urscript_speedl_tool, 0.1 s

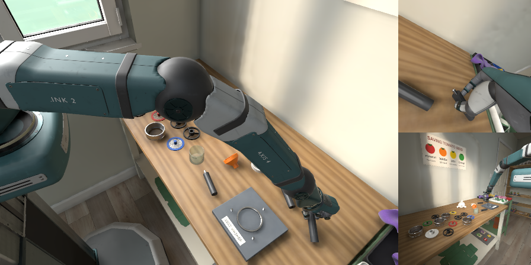R 341 673 301, 0 100 0, 100 0 -2, 8, tips 15 31 124, 16 61 125, 7 45 64. Camera 718, 0 72 69, 100 0 0

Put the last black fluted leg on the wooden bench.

speedl(in_tool([0.005, 0.002, 0.026, 0.00, 0.00, 0.00]), a=5)
rq_move(255)
set_thumb([0.000, 0.000, 0.000])
set_index([0.000, 0.000, 0.000])
set_middle([0.000, 0.000, 0.000])
